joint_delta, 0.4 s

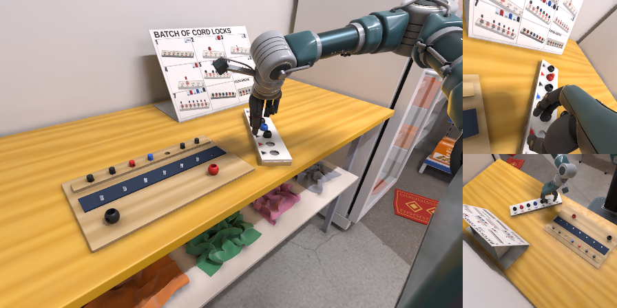R joints 115 54 -115 120 -114 95 -65, 504 -233 78, 0 0 -100, 63 -78 0, 29, tips 15 25 124, 23 69 125, 6 69 125, -10 40 66, -21 39 60. Torso joints 529. Base. Camera 138 249 367, 57 -62 -53, -71 -70 4

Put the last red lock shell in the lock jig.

R496455510539481437434501t500500500i500500500m500501500r500500500l500499500 T501 B500500500
